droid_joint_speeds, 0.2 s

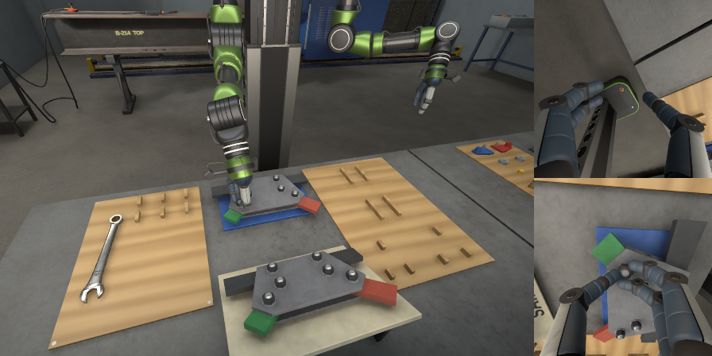R joints 10 9 74 16 -46 154, 566 -287 54, -3 1 -100, -99 -14 3, 2, tips 0 -12 143, 12 16 147, -12 -2 140. L joints 52 -6 108 40 -98 101, 349 453 164, -1 0 -100, 83 -56 0, 55, tips 0 37 146, 12 -35 146, -12 -36 146. Torso joints 843. Base. Camera 1049 -374 537, -73 24 -63, 28 96 4

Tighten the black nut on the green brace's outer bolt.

[0.04, 0.02, 0.02, 0.21, -0.14, -0.41, 1.00, 0.000, -0.039, 0.015, 0.000, 0.055, 0.020, 0.000, -0.014, -0.005, 0.00, 0.00, 0.00, 0.00, 0.00, 0.00, 0.56, 0.000, 0.000, 0.000, 0.000, 0.000, 0.000, 0.000, 0.000, 0.000, 0.000, 0.000, 0.000, 0.00]
